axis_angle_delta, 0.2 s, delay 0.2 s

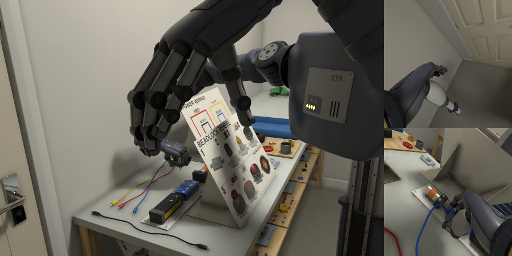R 262 -537 73, -18 0 -98, -79 60 14, 1, tips 17 35 106, 18 58 108, 7 45 63, -10 42 56, -22 42 51. L 575 236 502, 0 0 -100, -100 0 0, 96, tips 15 12 123, 21 -106 124, 4 -106 125, -13 -107 122, -28 -104 102. Camera 718 513 600, -42 -86 -31, -89 45 -4

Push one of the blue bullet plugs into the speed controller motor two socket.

right position: 0.4 1.4 0.4; rotation: -0.12 0.12 -0.98 18.0; gripper: 0.0; thumb: 0.0 0.7 -0.3; index: 0.2 -0.9 -0.5; middle: 0.0 0.0 0.0; ring: 0.0 0.0 0.0; little: 0.0 0.0 0.0
left position: 0.0 0.0 0.0; rotation: -0.06 -0.02 1.00 0.1
